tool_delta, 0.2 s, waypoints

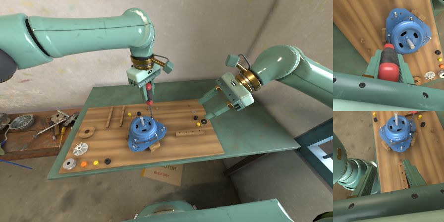R 131 278 256, -70 71 -9, -12 1 99, 58. L -73 289 339, -1 100 1, -58 0 -81, 29. Base. Camera 525, 0 75 66, 100 0 0

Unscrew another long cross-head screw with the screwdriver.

R500501500500500500500 L501499501500501443471 B500500500
